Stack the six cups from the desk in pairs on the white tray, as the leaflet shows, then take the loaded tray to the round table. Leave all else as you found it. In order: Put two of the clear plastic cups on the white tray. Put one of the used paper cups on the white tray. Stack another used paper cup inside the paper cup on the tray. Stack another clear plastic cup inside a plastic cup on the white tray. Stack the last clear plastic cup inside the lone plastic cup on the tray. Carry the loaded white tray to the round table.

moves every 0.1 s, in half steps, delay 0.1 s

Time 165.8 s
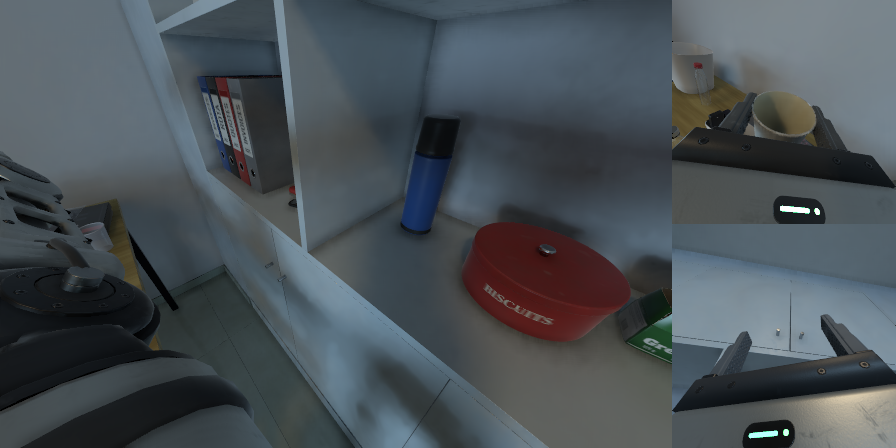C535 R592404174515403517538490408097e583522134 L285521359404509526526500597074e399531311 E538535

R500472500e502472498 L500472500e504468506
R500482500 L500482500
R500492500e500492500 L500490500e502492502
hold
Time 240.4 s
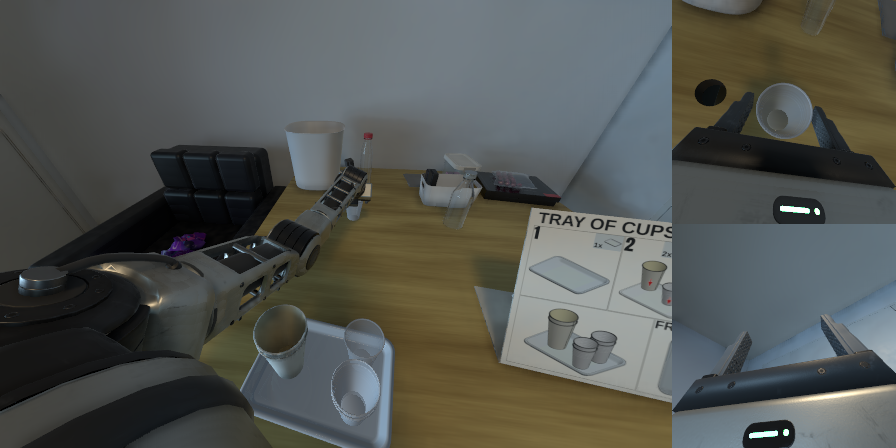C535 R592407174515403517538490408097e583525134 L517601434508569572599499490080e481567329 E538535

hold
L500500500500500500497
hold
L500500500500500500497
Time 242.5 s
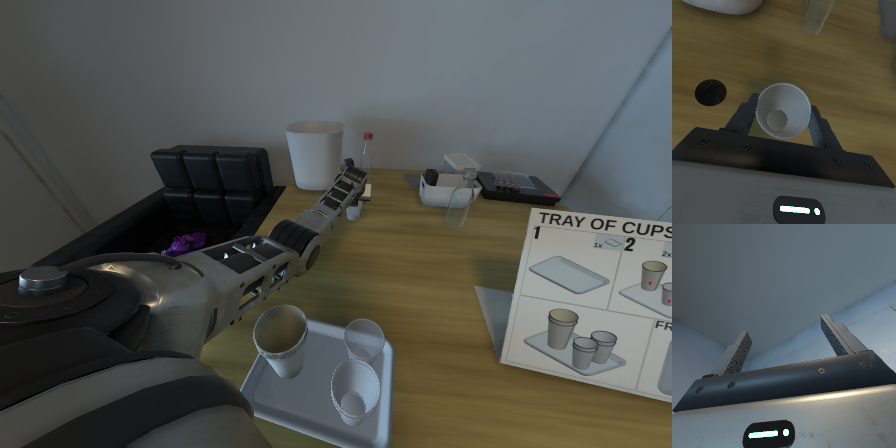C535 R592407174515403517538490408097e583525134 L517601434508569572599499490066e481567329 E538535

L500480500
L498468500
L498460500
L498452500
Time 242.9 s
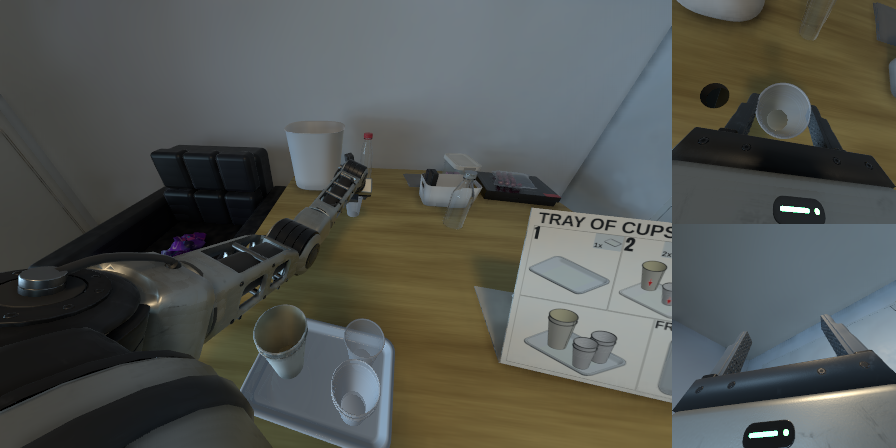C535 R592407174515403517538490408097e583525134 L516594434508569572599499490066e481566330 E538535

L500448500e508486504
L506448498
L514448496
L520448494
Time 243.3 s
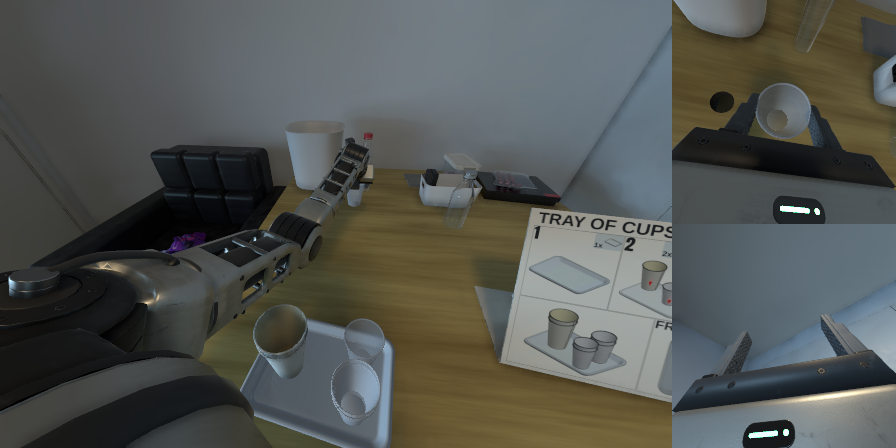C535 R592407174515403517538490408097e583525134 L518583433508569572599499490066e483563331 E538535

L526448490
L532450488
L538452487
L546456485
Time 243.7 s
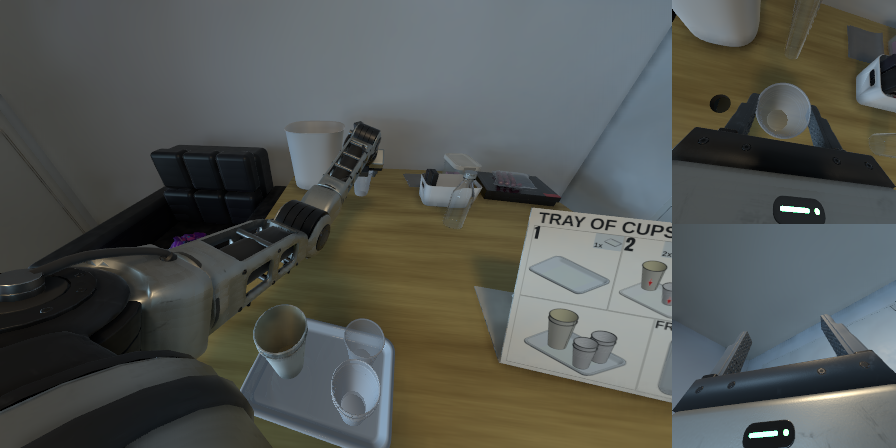C535 R592407174515403517538490408097e583525134 L525571431508569572599500490066e488556332 E538535

L550460485
L548466487
L544474487
L534480488
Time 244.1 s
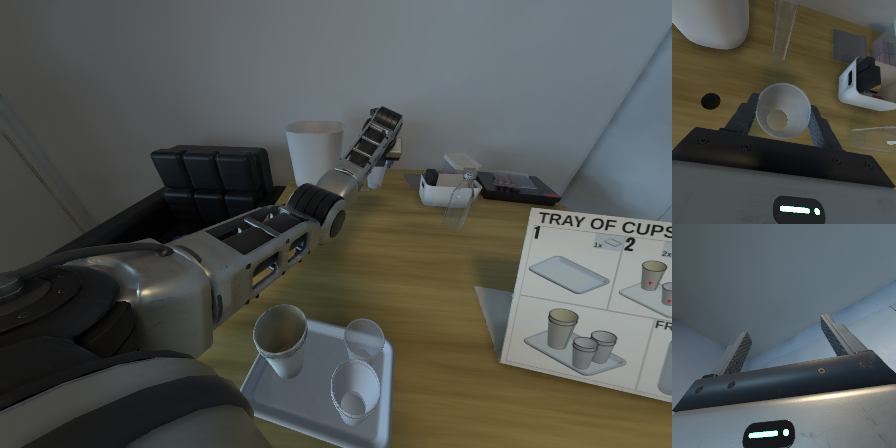C535 R592407174515403517538490408097e583525134 L535564427508569572599500490066e494548331 E538535

L522486490
L512494494
hold
hold
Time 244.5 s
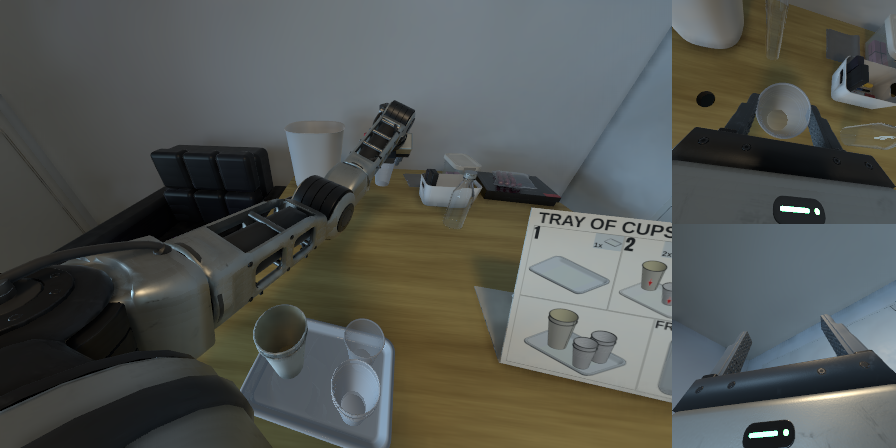C535 R592407174515403517538490408097e583525134 L538562426508569572599500490066e496546330 E538535

hold
B496500504
B486500515
B473499530
L494494498 B460498544
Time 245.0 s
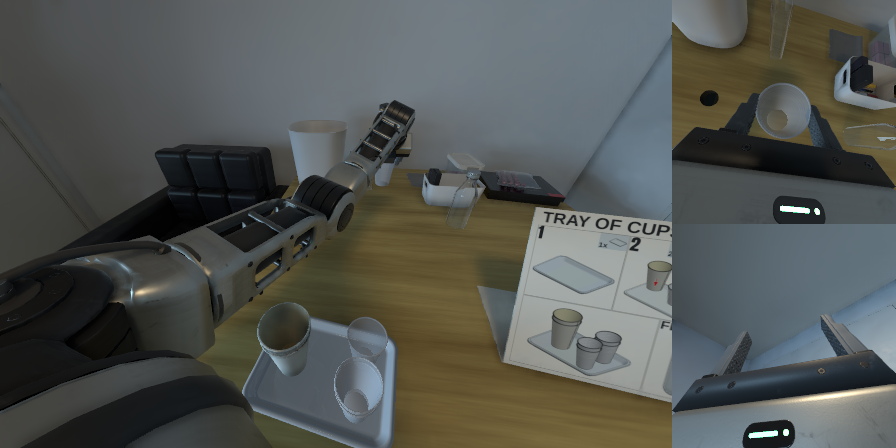C535 R593407175515403517538490408097e583525133 L538562426507570572599500490066e492546328 E538535

R498500498 B450498555
L496498500 B444497563
B441497566
B442497564
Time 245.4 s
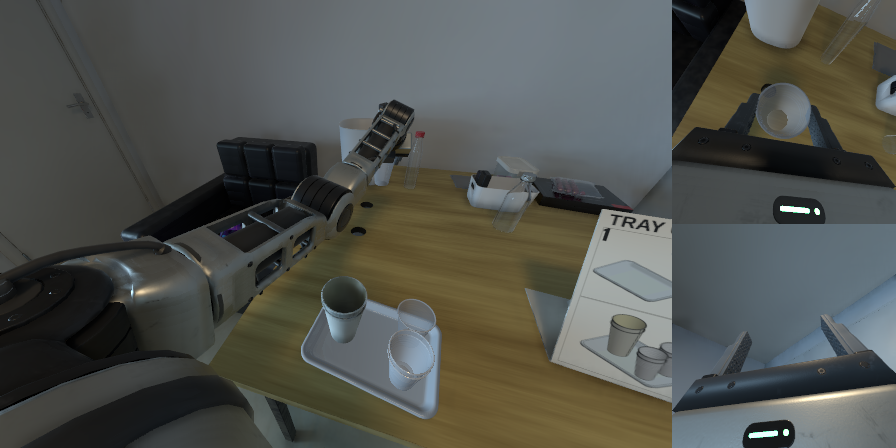C535 R593407175515403517538490408097e583525133 L538562426508569572599499490066e491546327 E538535

L500500498 B447497559
B455497551
B466498539
L504502503 B479499524
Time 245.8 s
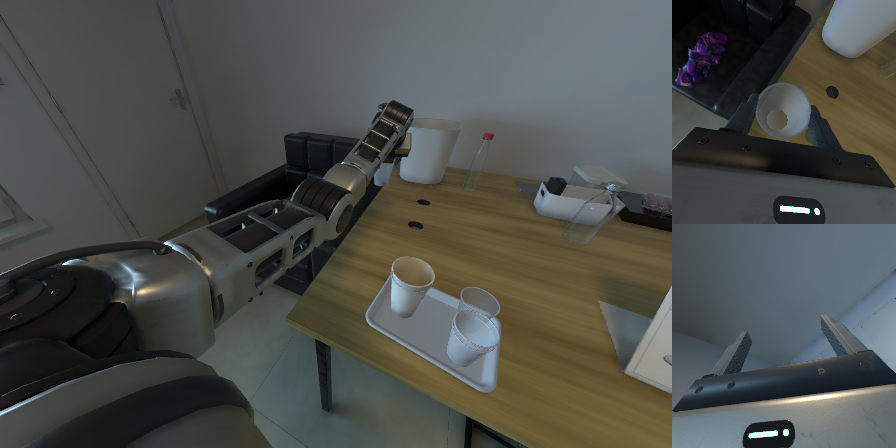C535 R592407174515403517538490408097e583525134 L538562426508569572599499490066e493547329 E538535

R502500502 L506502502
L508502500
L504502500
hold
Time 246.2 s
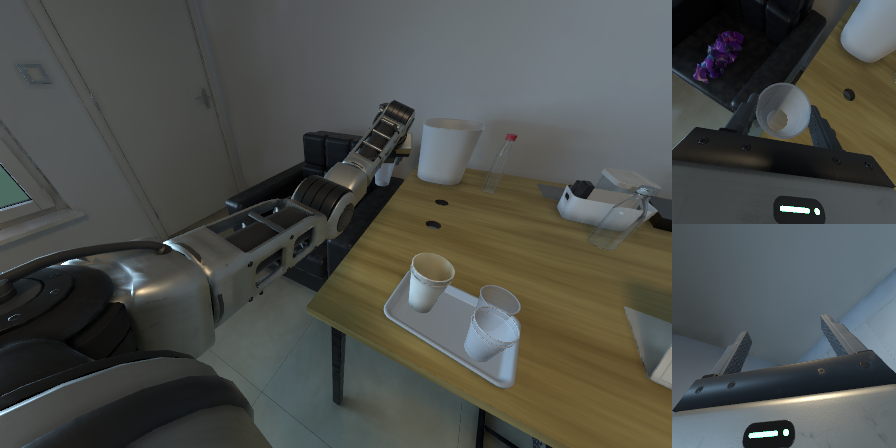C535 R592407175515403517538490408097e582525134 L539562426508569572599499490066e496546330 E538535

hold
hold
L502500498
L508500492
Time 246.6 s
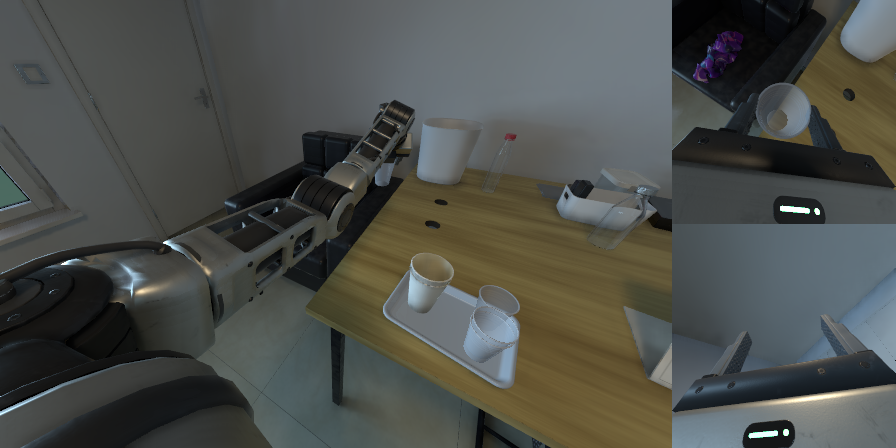C535 R592407174515403517538490408097e583525134 L538562426508569572599499490066e496546330 E538535

L516502482500502500500
L526502472500504500500
L535502464500506500500
L543500455500508500500
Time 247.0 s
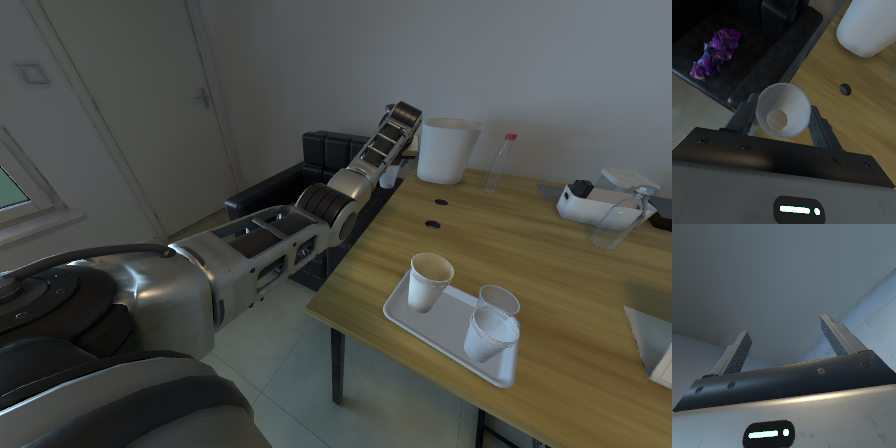C535 R592407174515403517538490408097e583525134 L544562420510569572599499487066e497551328 E538535

L549502447500508500500
L551500443500508500500
L547500443500506500500
L545502443500506500500
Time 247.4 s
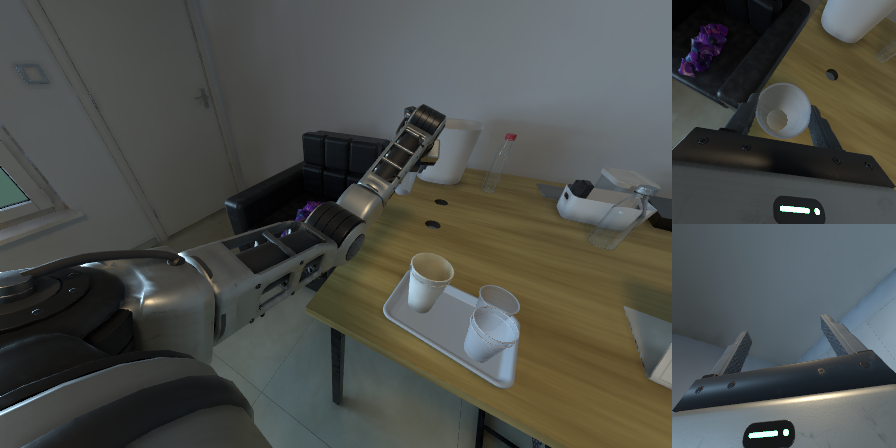C535 R592407174515403517538490408097e583525134 L554562408514569571598499481066e501557323 E538535

L543502443500508500500
L543502441500508500500
L543504441498508500500
L541502441498508500500e522516472
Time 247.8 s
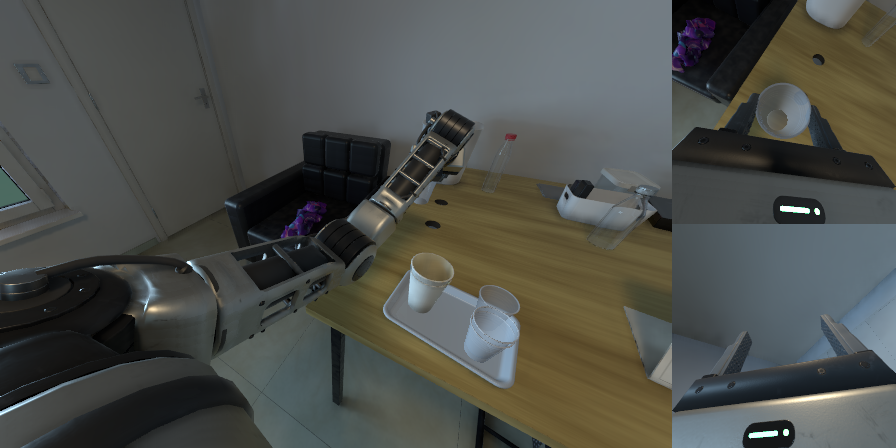C535 R592407174515403517538490408097e583525134 L564562394518569570597499476066e505562318 E538535

L539502437500508500500
L535502434500508500500
L531502434500508502500
L531500432500510502500
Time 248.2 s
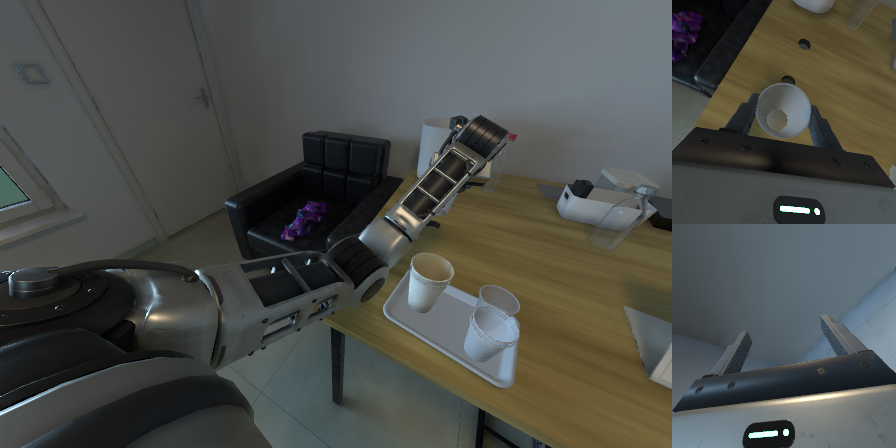C535 R592407174515403517538490408097e583525134 L572563380522569569595500470066e508566312 E538535

L531498430500510500500
L527498430500508500500e502512486
L525500428498508500500
L521504428498508500500
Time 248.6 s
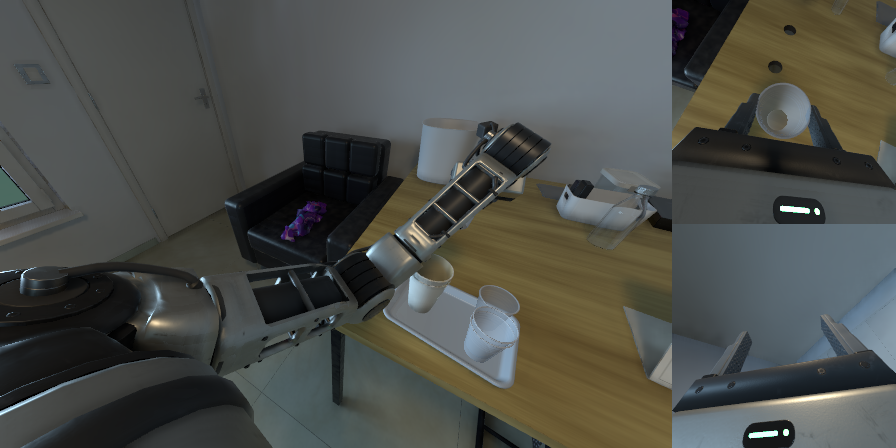C535 R592407174515403517538490408097e583525134 L578563364527569567593500463066e510570308 E538535

L521506424500508500500e500516488
L519504416500510500500
L517504410498510500500
L517502408500510500500e504508486
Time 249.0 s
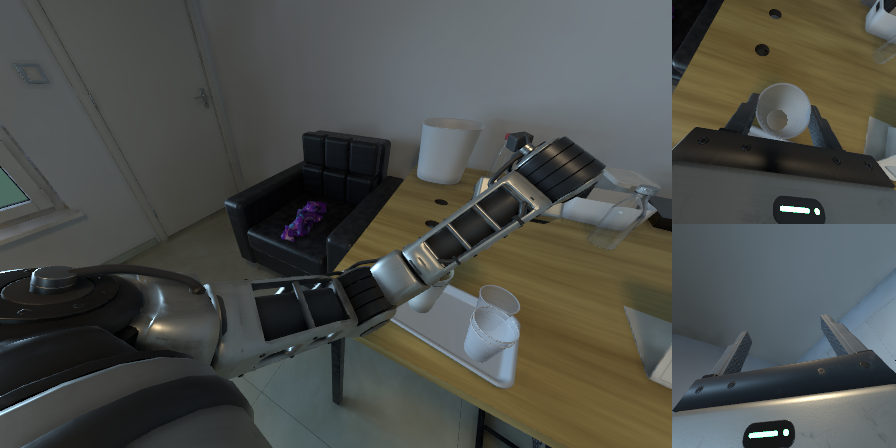C535 R592407174515403517538490408097e583525134 L582563345532569565590499456066e511573303 E538535

L513502412500508500500
L509500426498508500500
L509500440500510500500
L506510464500508502500
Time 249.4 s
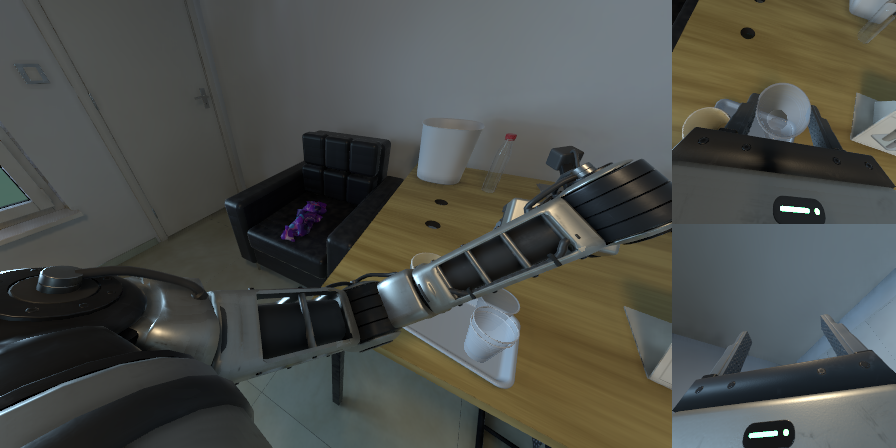C535 R592407174515403517538490408097e583525134 L584563328537569563587499450066e512575300 E538535

L502522486
L502538496500502500500
L502548500
L500546502
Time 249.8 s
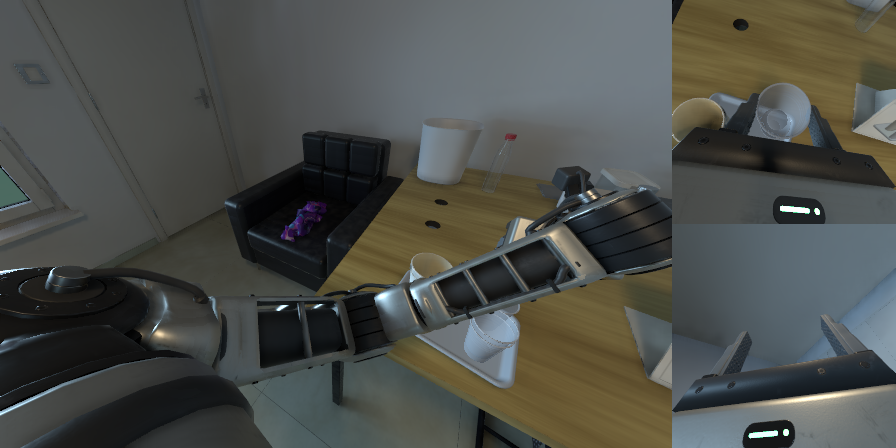C535 R592407174515403517538490408097e583525134 L585571326537569562586500448066e509579298 E538535

L500536502
L500520500
hold
hold
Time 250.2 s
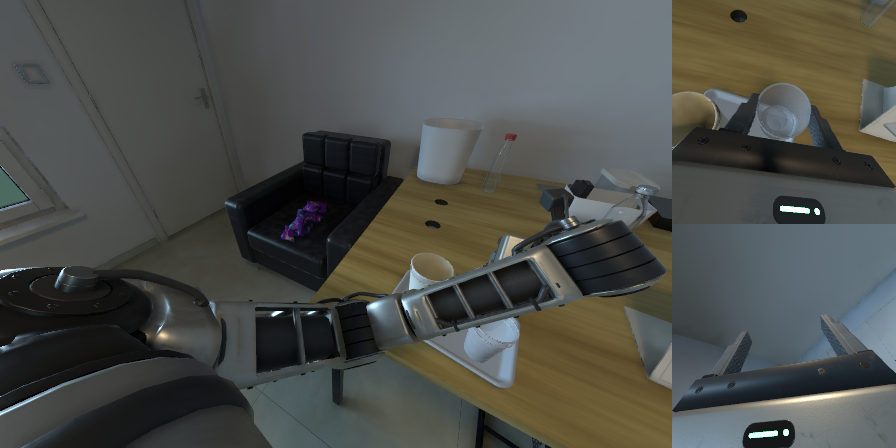C535 R592407174515403517538490408097e583525134 L585576326537569562586500448066e507582298 E538535

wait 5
L500504502
L500510500
L500518500
L500522498
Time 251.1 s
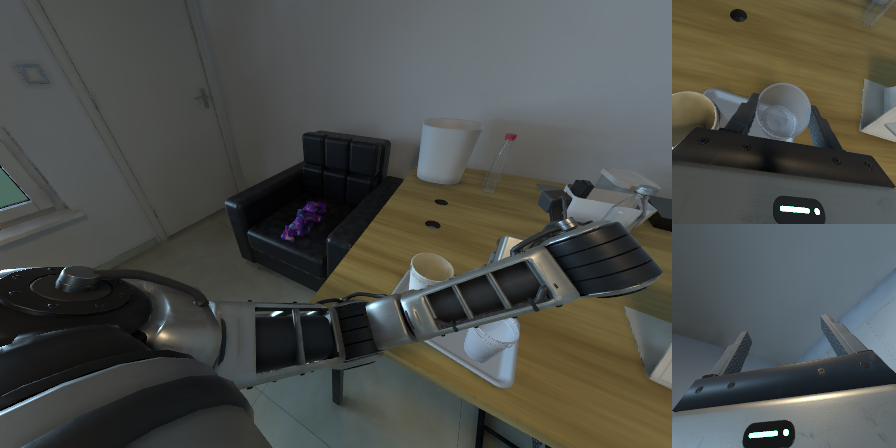C535 R592407174515403517538490408097e583525134 L585577326538569562586500448066e506583298 E538535

L502528500
L502534502
L500538500
L500536500
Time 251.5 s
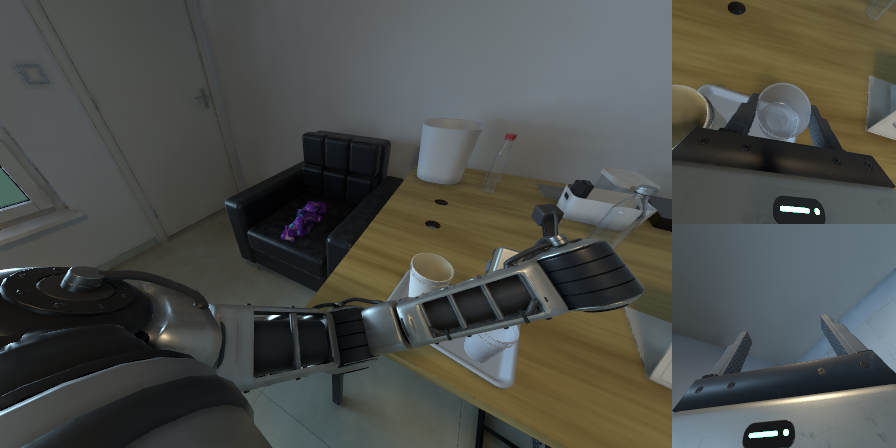C535 R592407174515403517538490408097e583525134 L585584327537569562586500448066e503586297 E538535

L502530500
L500526498
L498518498
L498512500
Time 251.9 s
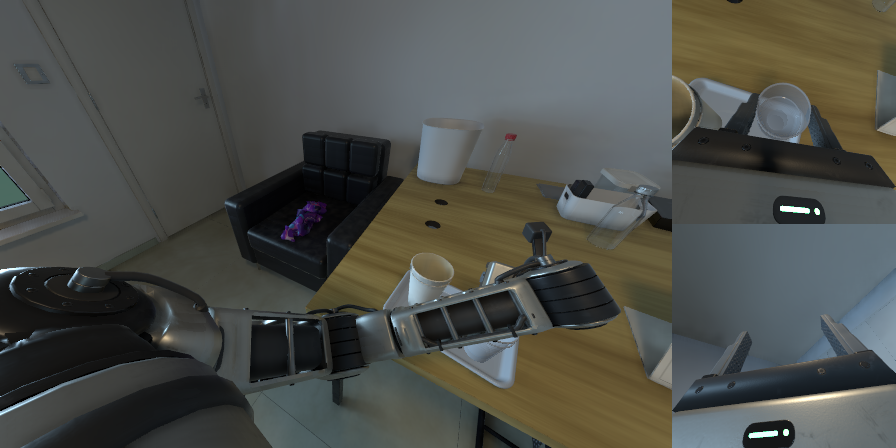C535 R592407174515403517538490408097e583525134 L585591326537569562586500448066e501588296 E538535

hold
L500502500
hold
hold
L500502500
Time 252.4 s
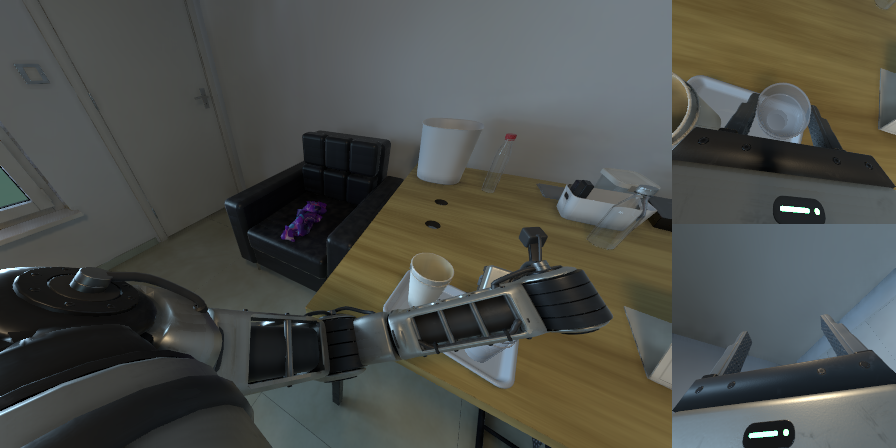C535 R592407174515403517538490408097e583525134 L585592326537569562586500448066e501588296 E538535

L500506500
L500510500
L500510500
L500508500
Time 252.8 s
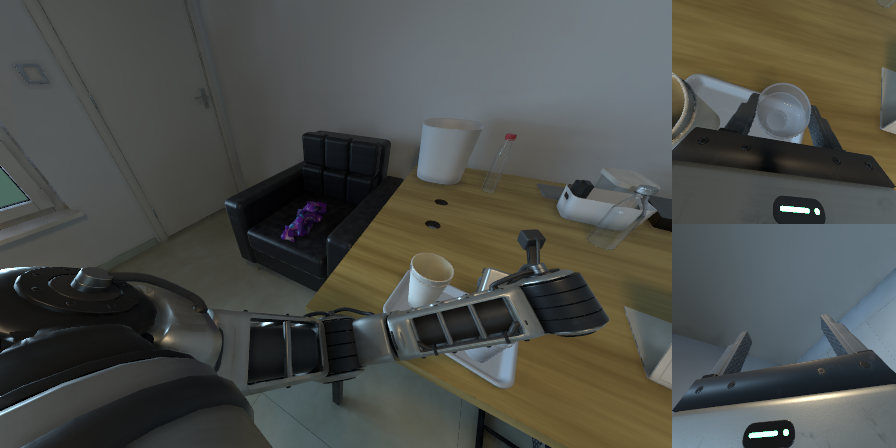C535 R592407174515403517538490408097e583525134 L585594326538569562586500448066e500589296 E538535

L500508500
L500508500
L500508500
L500500500
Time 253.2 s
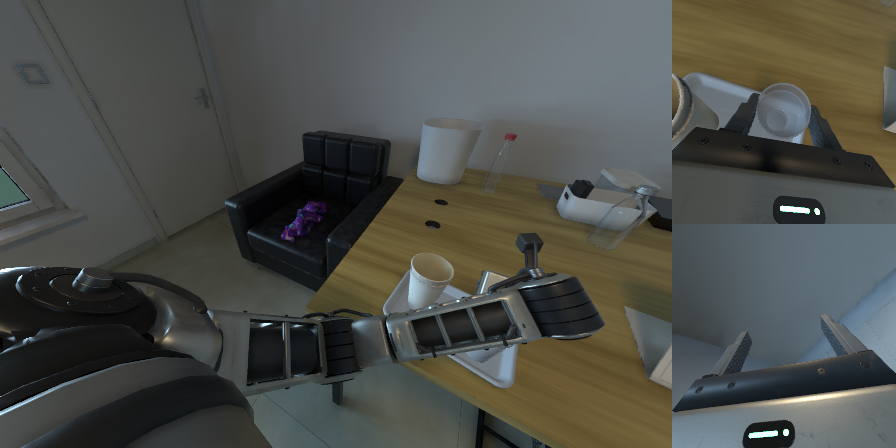C535 R592407174515403517538490408097e583525134 L585595326538569562586500448066e500589296 E538535

hold
hold
hold
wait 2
L502500500500500500530
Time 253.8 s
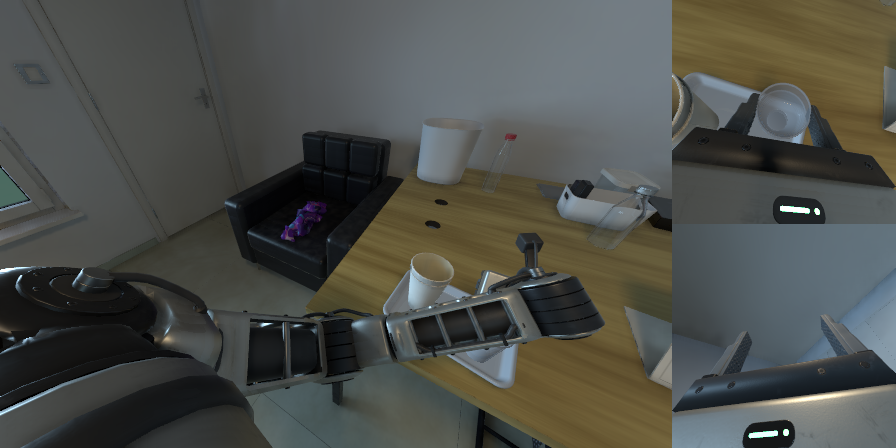C535 R592407174515403517538490408097e583525134 L585595326537569562586500448066e500589296 E538535

hold
L500500500
hold
R504502502500500502500 L500496500
R514506506500498506500 L498490500
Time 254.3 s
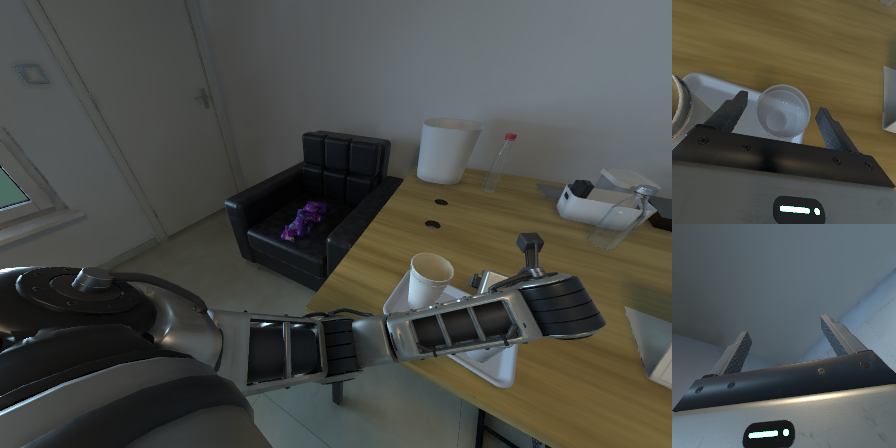C535 R592407174515403517538490408097e582525134 L585594326537569562586500448096e500589296 E538535

R526512512502494510500 L498482500
R538518519504492514500 L500474500
R550526527504490520500 L502466500
R558534533504488526500 L500458500
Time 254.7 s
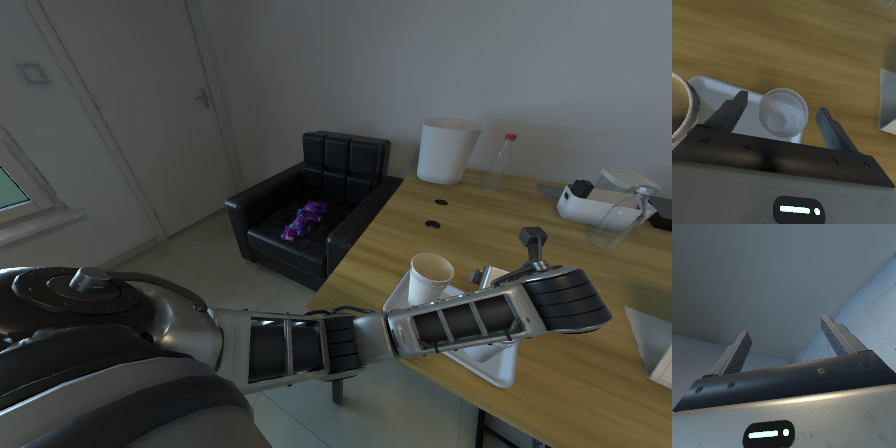C535 R599410178523404516543495410097e583526134 L585590326538569562586500448096e502587297 E538535

R561542539504488528500 L500456500
R559546545504488528500 L500464500498500500500
R557548547504488530500 L500470502
R553550549500488530500 L496474510498502500500
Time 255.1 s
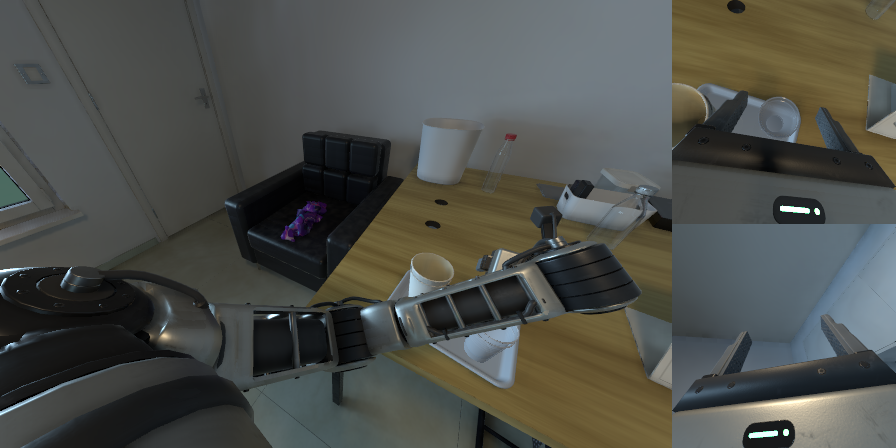C535 R612419187542411516551508414097e583525134 L585581326538570561586499448096e505583298 E538535

R551554549498490530500e502496502 L490476520496502500500
R551558549498490530500 L486480530496502500500
R551564553498490528500 L483482538496502498497
R545566553498490528500 L477482542496502498496
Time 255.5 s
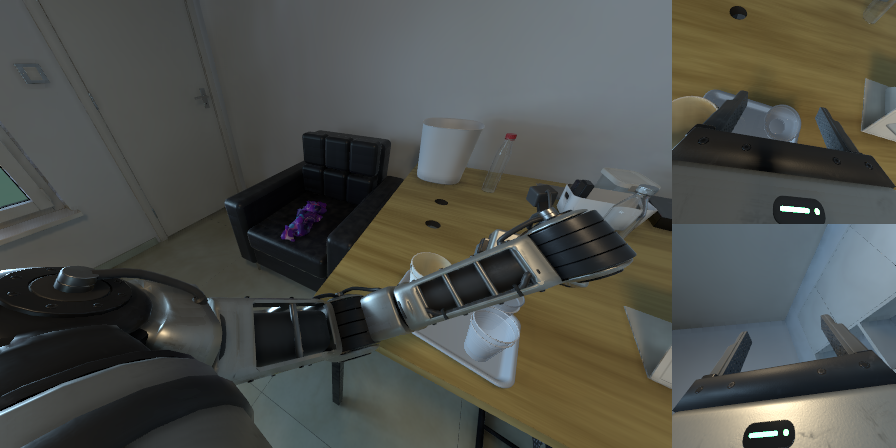C535 R624432198559422521555519418097e584524135 L582576331539571559585498447093e504581302 E538535

R541566553496490528500 L475484544496502500500
R537568553494492528500 L473486546496500500497
R533570550494492528497 L471490546496500500500e484500516
R531570548494490526509 L467494540496502500497
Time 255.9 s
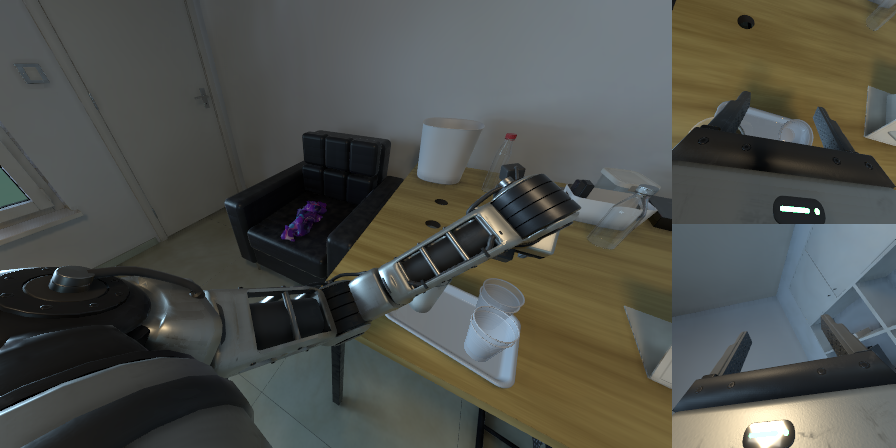C535 R633447209573437528555528421097e586523136 L577572341540573556584495446089e501580307 E538535

R529572548492490526497 L466498532496502500500
R529574550492492526500 L466500526496502500497
R525574552492492526500e522500514 L462502521496502500500
R523574552492490526497 L458502519496500498497
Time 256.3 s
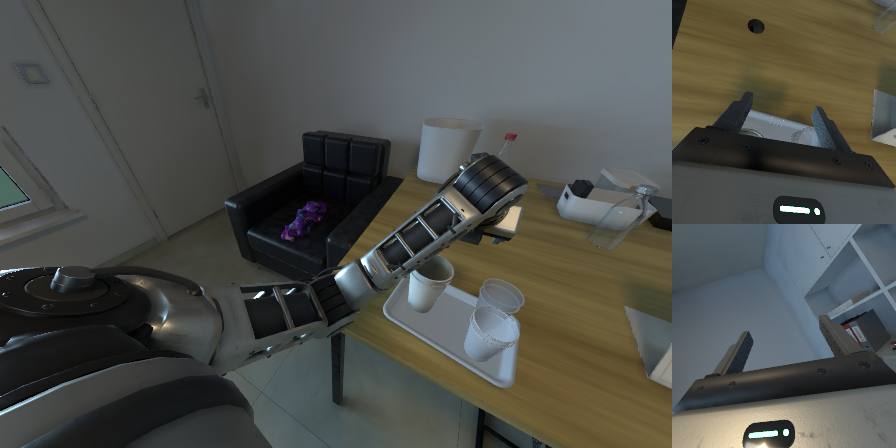C535 R640463220581454536554535424093e589523138 L569572348541574553583493445083e495582310 E538535

R519576550490490526500 L454504517496500498500
R517580546488490526497 L454504519494502500497
R513584546488490524500 L454504519494502500500
R509584546488490524497 L456504515496502500497e462506515
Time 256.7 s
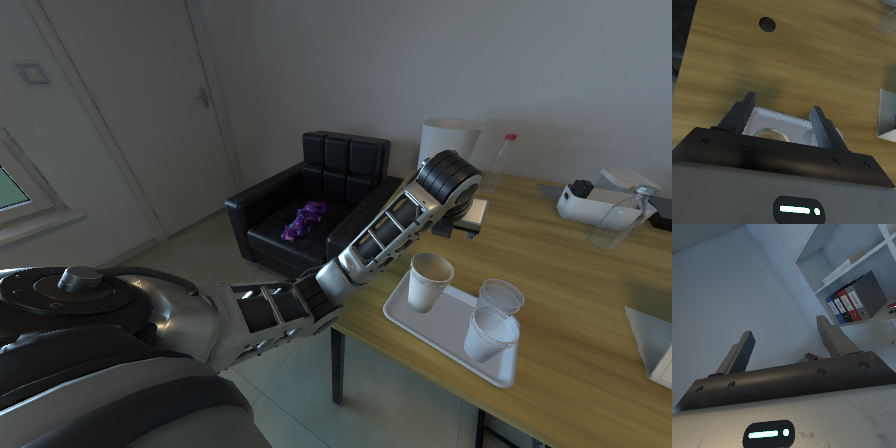C535 R644481231585474546553540425087e591522140 L559573353542576550583490444077e488585313 E538535

R505582546488488526500 L458506513496502500500e456502523
R501582546488488526497 L460506511494502500497e452498525
R497582548488488526500 L462506507494502500500e454494525
R495578548488488524497 L468506508494502500497e456494521
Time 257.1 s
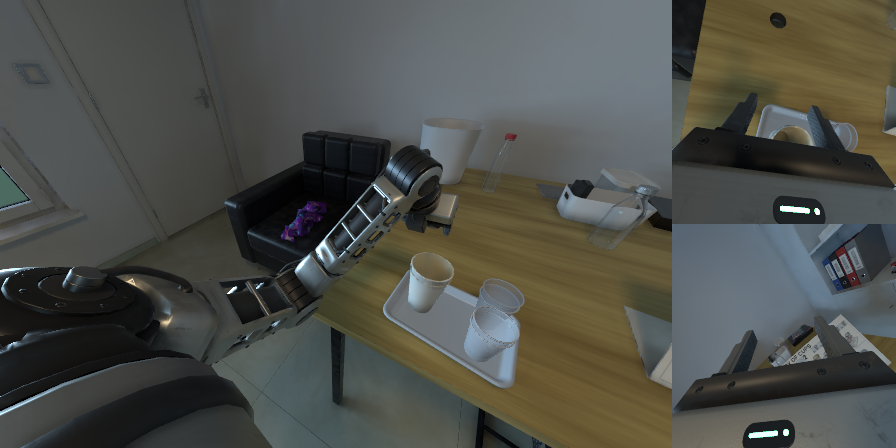C535 R645499241584495554551543425081e596523143 L550574355543577546582488443071e478585318 E538535

R493576550486488524500 L474510506492502500500e460494517
R491578552486486524497 L476512504488504498497e464496513
R489578554486486524500 L476514502484506498500e464498510
R485578552486486524497 L474516502484506498497e460496511
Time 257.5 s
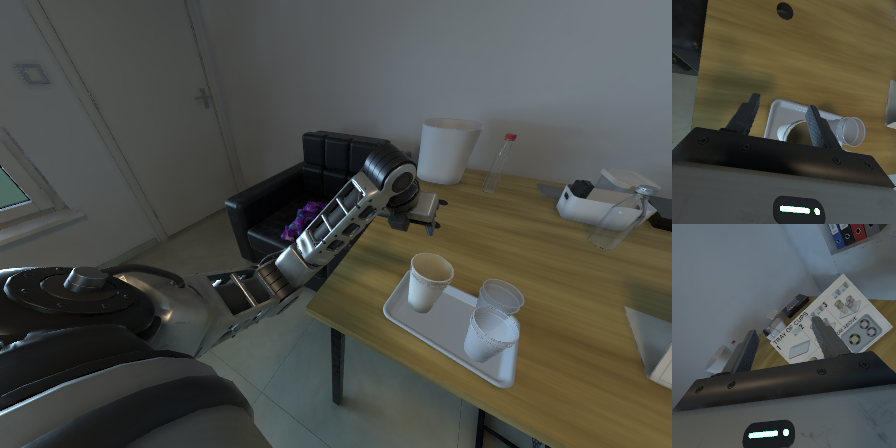C535 R643517253577516562551544426075e603527150 L544576356545580539580483442065e469584321 E538535

R483578548486486522500 L476520500484506498500e456494511
R479578546486486522497 L476522500484506498497e456494509
R477580546486486524500 L478522500486506498500e456492507
R475582548486484522497 L480524498484506498497e456490507
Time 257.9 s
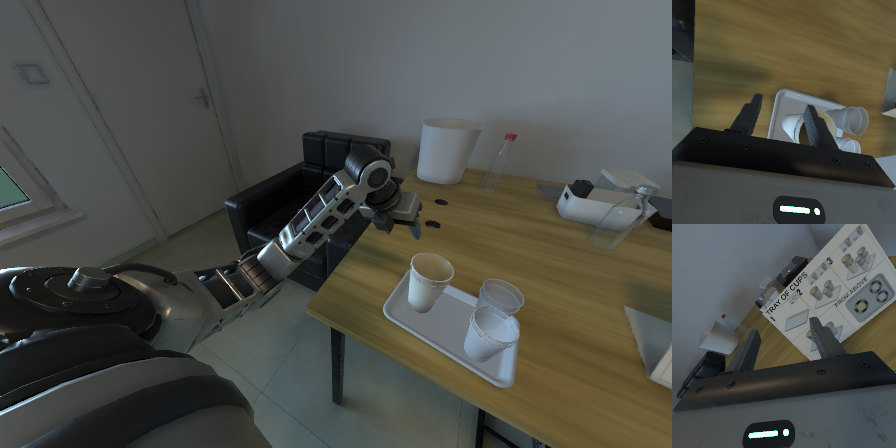C535 R639534264565535567551545427069e610535159 L538581356548583527577475441059e460582324 E538535

R473580546488482522500 L480524498484506498500e460492505
R471578544488482522497 L482524500484506498497
R469574544486482522500 L484524498484506498500
R467576542486482522497 L486526498486506498497
